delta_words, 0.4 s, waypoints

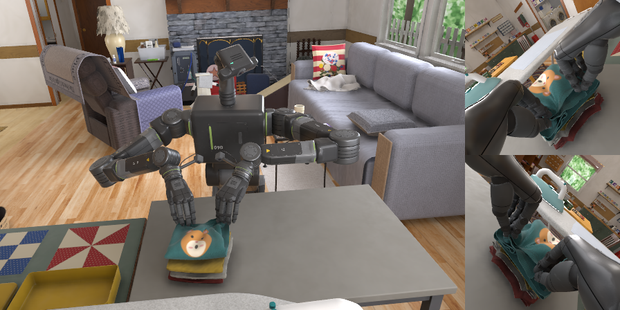R -158 659 932, 15 96 -24, 35 -27 -89, 0, tips 14 42 125, 21 52 126, 4 52 125, -12 47 121, -27 49 110. L -61 649 923, -22 95 -21, 43 29 86, 0, tips 14 -40 125, 22 -50 126, 5 -45 124, -13 -47 122, -28 -49 110. Base. Camera 1547, -2 42 91, 100 4 0

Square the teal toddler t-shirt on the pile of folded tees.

R down 7 near 1 tipaway 2 tipright 1t502518493i499488495m500495498r500500500l500500500 L right 4 down 9 near 2 tipaway 2t503478492i498511495m500503499r500499500l500500500 B500500500
